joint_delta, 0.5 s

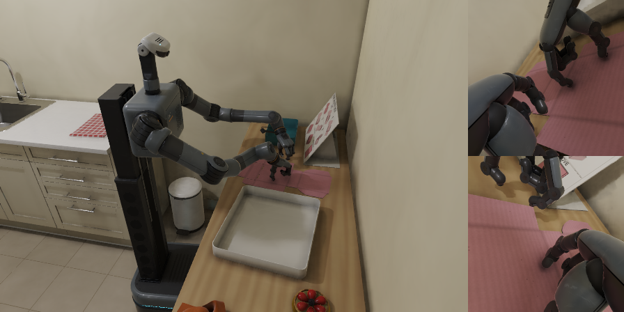R joints 58 16 -78 73 33 -48 53, 603 121 866, -1 0 -100, 85 52 -1, 43, tips 17 6 121, 27 87 121, 6 44 75, -13 40 67. L joints 25 40 -16 78 83 -62 -55, 628 263 887, 11 -18 -98, -52 83 -21, 29, tips 17 -15 108, 27 -77 109, 6 -44 75, -13 -40 67. Torso joints 732. Base. Camera 550 -1271 1851, -11 84 -53, 99 12 -3

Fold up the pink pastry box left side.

R490487490471484520506502t501499500i500502500m500500501r500500500 L542459478389501508426501t500501500i500500500m500500501r500500501 T499 B500500500
